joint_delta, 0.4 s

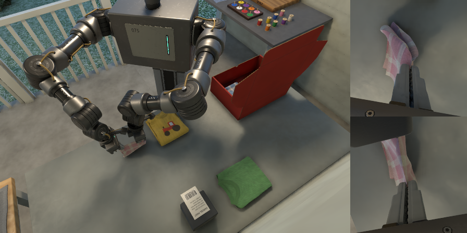R joints 94 13 -116 88 -57 17 38, 508 -80 903, -18 17 -97, 77 63 -3, 2. L joints 91 1 -109 99 -66 -4 137, 453 -10 903, 3 -10 -99, 77 64 -4, 2. Torso joints 779. Base. Camera 866 322 1777, -55 -18 -82, -25 97 -5

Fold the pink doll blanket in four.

R542537516589495491565498 L541488528545468519537498 T498 B500500500
